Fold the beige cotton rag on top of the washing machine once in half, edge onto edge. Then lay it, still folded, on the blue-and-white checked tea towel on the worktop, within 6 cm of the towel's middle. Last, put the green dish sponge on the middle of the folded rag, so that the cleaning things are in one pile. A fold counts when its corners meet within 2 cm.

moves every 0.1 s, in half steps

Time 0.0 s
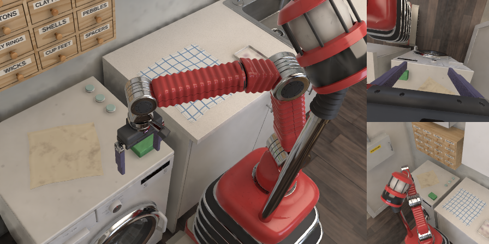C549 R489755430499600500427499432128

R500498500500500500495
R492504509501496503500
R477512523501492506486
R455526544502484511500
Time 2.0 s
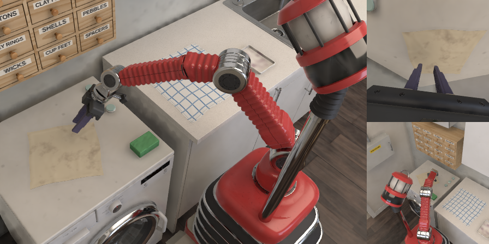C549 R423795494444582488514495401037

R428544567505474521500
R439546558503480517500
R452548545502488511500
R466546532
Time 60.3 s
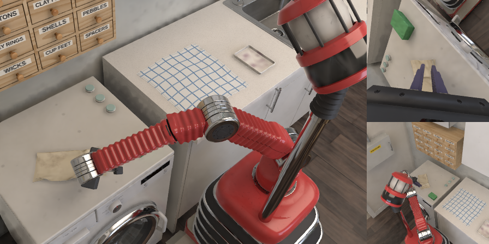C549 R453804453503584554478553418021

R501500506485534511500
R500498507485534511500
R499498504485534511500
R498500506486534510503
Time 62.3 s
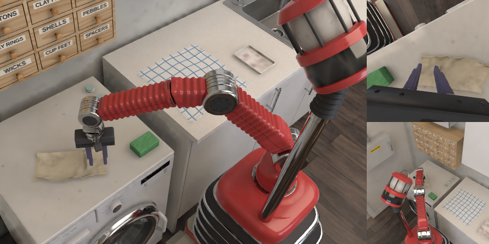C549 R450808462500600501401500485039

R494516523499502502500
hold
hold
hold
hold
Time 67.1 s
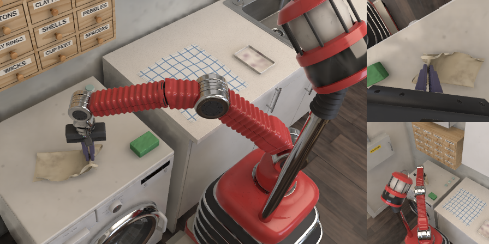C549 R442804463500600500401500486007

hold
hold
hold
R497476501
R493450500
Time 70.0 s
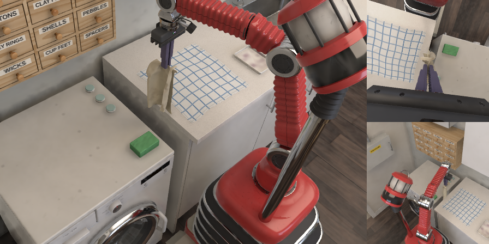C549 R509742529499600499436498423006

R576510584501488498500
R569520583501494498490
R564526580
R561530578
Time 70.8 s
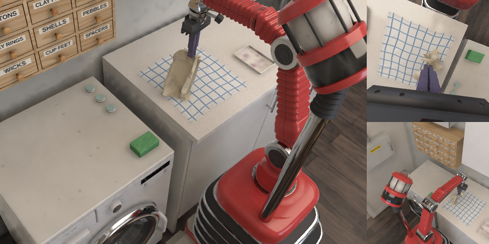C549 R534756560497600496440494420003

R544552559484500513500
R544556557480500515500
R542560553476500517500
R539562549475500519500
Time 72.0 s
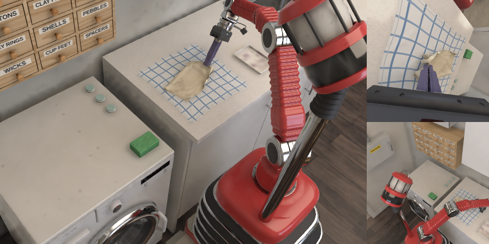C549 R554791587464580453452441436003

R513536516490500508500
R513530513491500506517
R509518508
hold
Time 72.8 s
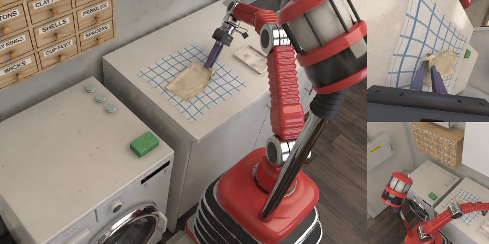C549 R556797589461576448454435439020

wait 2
R500498500
hold
R502496501
R506484509
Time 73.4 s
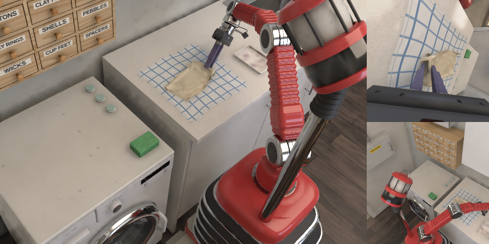C549 R556796589461576449454435439020

R515470517
R520460524503500499500
R522456527507498497500
R519460522517496492500
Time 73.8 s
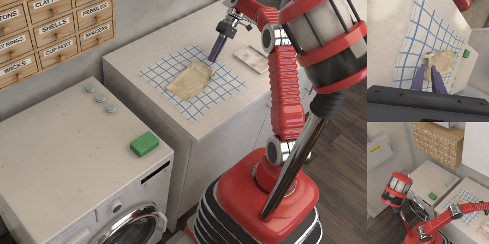C549 R560789595462579451453438437020

R515468513525496488503
R511472505530496484500
R511476505533496484504
R508478506533494484500
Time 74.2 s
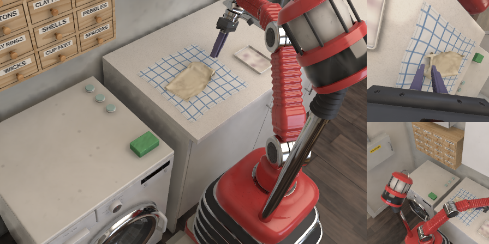C549 R562784596472591468450458424024

R509478504530494484500
R507482505523496487500
R505484503518498491500
hold
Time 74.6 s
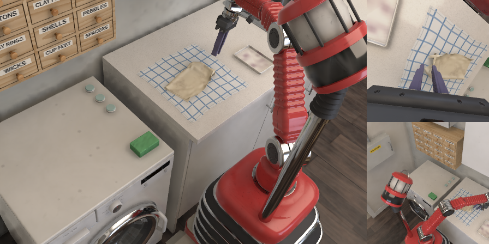C549 R563781597481596482449474418024

hold
hold
hold
R496506492506500495503
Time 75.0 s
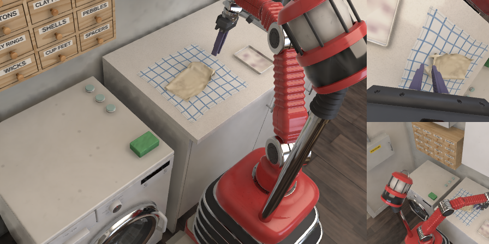C549 R563781597481597482449475418024

R488514482511502488507
R480522472515506481500
R475528469519508479510
R475532469519506479500
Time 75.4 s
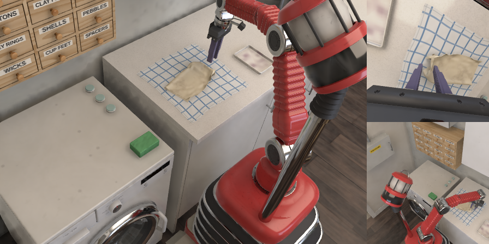C549 R559787591493600494443491418034

R479534471517506482500
R486538481511504488500
R493542488
R498542496
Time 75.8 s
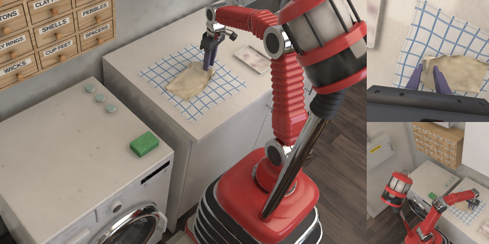C549 R557795588500600500441500419034

R498536496
R498520496
hold
hold
R500496500500500500466
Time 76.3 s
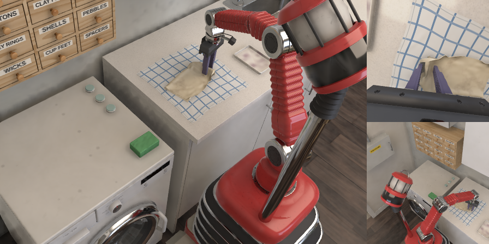C549 R556799588500600500441500419034

hold
hold
hold
hold
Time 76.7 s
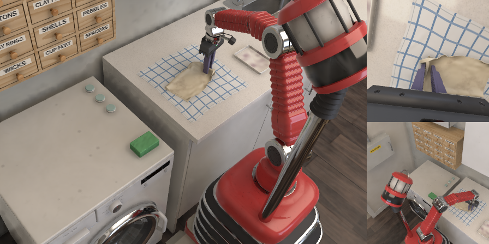C549 R556799588500600500441500419013

hold
hold
hold
hold
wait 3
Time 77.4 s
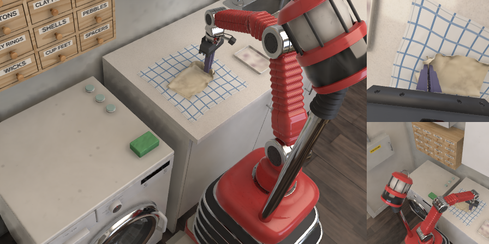C549 R556799588500600500441500419004

R505488503506500495500
R507478507513500492500
R506472509517500490500
R506474509515500489500
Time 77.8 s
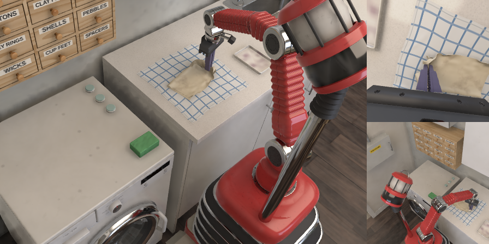C549 R557796589505600507441508419004

R504482505510500492500
hold
hold
hold
hold
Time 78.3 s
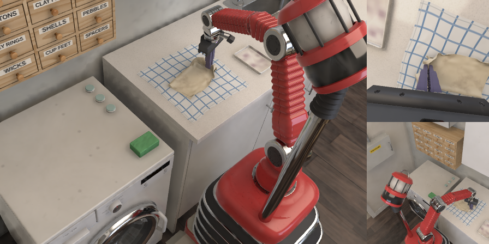C549 R558794589508599511442514420004

hold
R500506500507500493500
R501512498515502489500
R501516496516500487500
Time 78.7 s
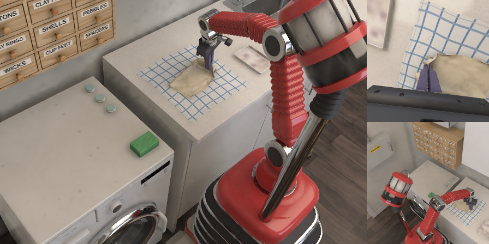C549 R558796589513598517442522422004

R499514494515500489500
R497516493513500492500
R500512490509500494516
R500506493
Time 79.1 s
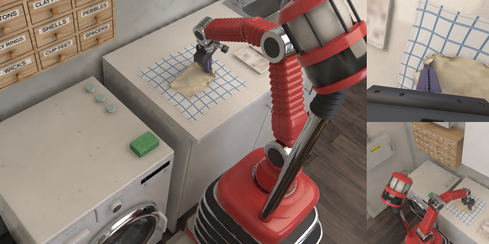C549 R557799588519595524444531423004

hold
hold
hold
hold
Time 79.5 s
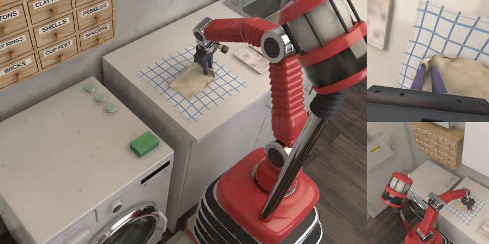C549 R557799588519595524444531423019

R500496500500500500503
R498482496
R494466491500500500507
R498458489494500505500
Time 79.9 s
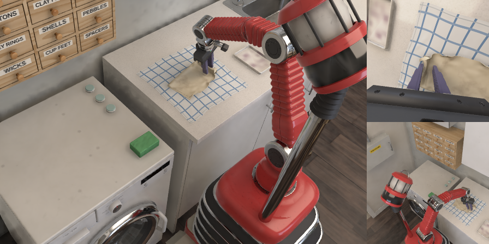C549 R557795586518595524444530423029

R507462490486500510508
R519474494477502516500
R524482497472500520507
R527490499472500520500
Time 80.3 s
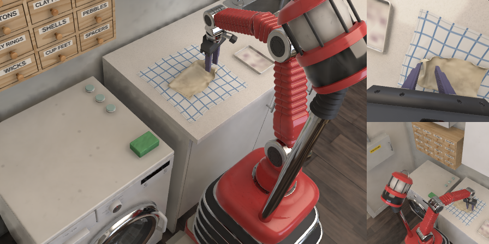C549 R560790585507599509441511420044

R522490500476500517500
R512492501485500511500
hold
hold
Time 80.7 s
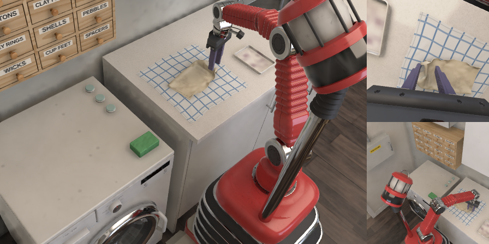C549 R563789586500600500441500419044

hold
R503502499497488501500
R504506501493476503500
R505508503491468503500
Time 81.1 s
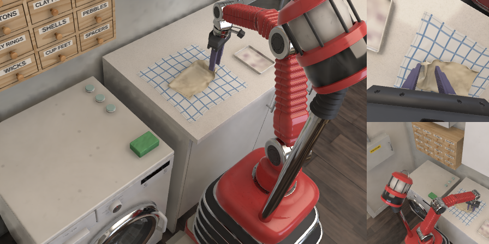C549 R563790586499600497450497413044

R507508505489466505503
R507508505489464505500
R507508505491464506500
R505512503492466504500
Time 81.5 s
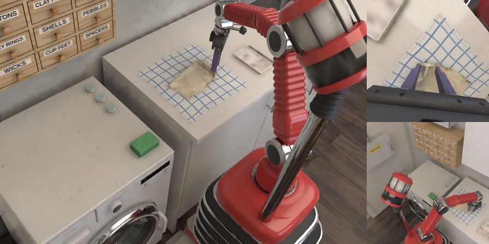C549 R564793587498599490474490404047

R505516503492472504500
R503520502494484501500
R503524499497494501500
R500524500
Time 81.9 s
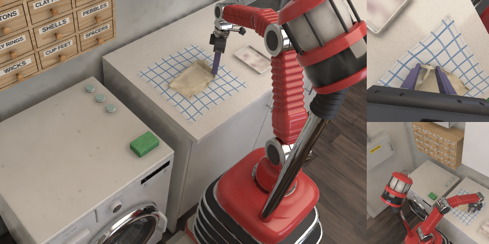C549 R565797587498599486484486402047

R501522498
R501514498
hold
hold
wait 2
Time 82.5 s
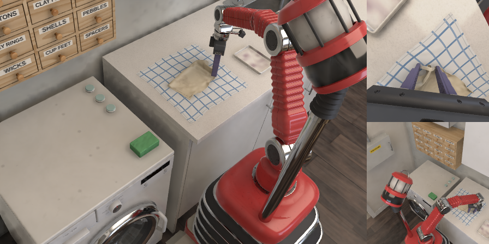C549 R565800587498599487484486402047

R501500498500500500491
R503502495500498500480
R505502493503498499500
R504502491503500499469
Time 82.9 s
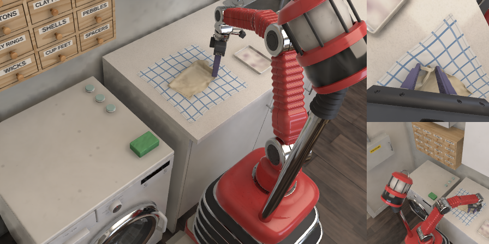C549 R565800586498599488485488402045

R504502491503500499500
R505502493503500499490
R505500496504500498490
R506498499504500498490
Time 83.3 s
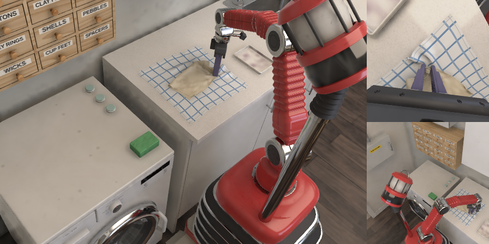C549 R566800585499600491484491402023

R503498499503500499491
R502498501502500501490
R500498500500500500490
R501498498500500500490
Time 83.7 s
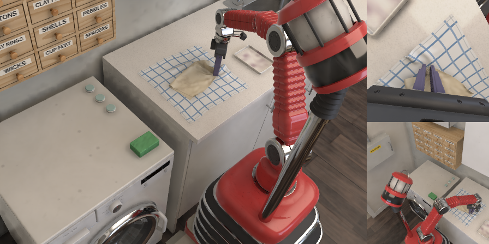C549 R566801585499600492485492402016

R500498500500500500493
R502498501500500500490
R500498500500500500490
R501498498500500500490
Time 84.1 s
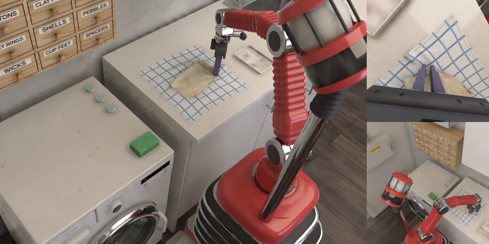C549 R566801585499600492485492402011

R501498498500500500493
R500498500500500500495
hold
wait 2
R500494500500500500503
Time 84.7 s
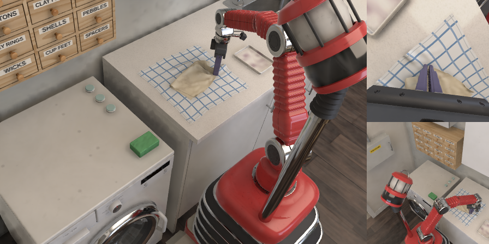C549 R566801585499600492485492402005

R500492500500500500517
R501490498
R503490499500500500519
R502476501
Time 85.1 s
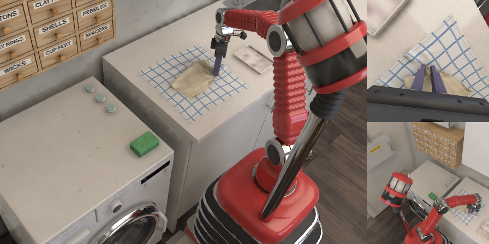C549 R566799585499600492485491402023

R500462500500502500506
R498454499503508499500
R497458498504514498506
R496468499507524497500
